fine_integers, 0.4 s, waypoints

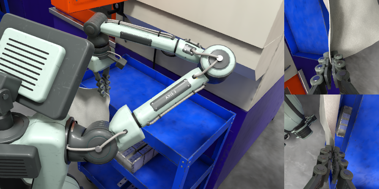R 339 -205 925, 8 -9 -99, 70 -70 13, 2. L 493 -30 897, 43 -43 -80, -56 57 -60, 2. Camera -370 -254 1450, 80 -9 -60, -4 -99 10
33900,-20477,92545,27895,11594,625,219,49254,-3008,89734,-10565,25559,-8572,169

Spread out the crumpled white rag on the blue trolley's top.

35851,-20049,87794,27855,11565,815,543,51382,-2524,85180,-10632,25694,-8380,43
